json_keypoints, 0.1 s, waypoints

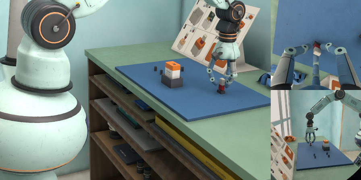R 585 70 55, 0 0 -100, -7 100 0, 30, tips 0 -23 147, 20 12 147, -20 12 147. Base. Camera -215 -1085 545, 35 86 -36, 93 -37 2
{"arm": {"points": [584.3, 69.9, 175.0, 586.5, 44.9, 55.1, 583.1, 94.6, 55.0], "thumb": [0.0, -23.0, 147.0], "index": [19.7, 11.5, 146.8], "middle": [-19.8, 11.5, 146.9]}, "base": [0.0, 0.0, 0.000]}

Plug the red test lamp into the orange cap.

{"arm": {"points": [584.5, 69.7, 172.9, 586.7, 44.7, 52.9, 583.3, 94.5, 52.9], "thumb": [0.0, -23.3, 147.1], "index": [19.6, 11.2, 145.9], "middle": [-20.1, 11.8, 147.0]}, "base": [-0.5, 0.0, 0.000]}
